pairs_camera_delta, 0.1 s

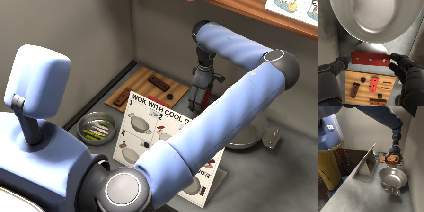R 181 -30 1974, 1 67 74, -49 65 -58, 106, tips 0 -65 177, 15 63 178, -15 63 178. Base. Camera 1549, -1 -68 -73

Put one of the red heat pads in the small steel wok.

position x=+0 y=+2 z=+1 grip=-15 thumb thumb_x=+0 thumb_y=+7 thumb_z=+0 index index_x=+0 index_y=-5 index_z=+0 middle middle_x=+0 middle_y=-4 middle_z=+0 | base forward=+0 left=+0 turn_left=+0.0
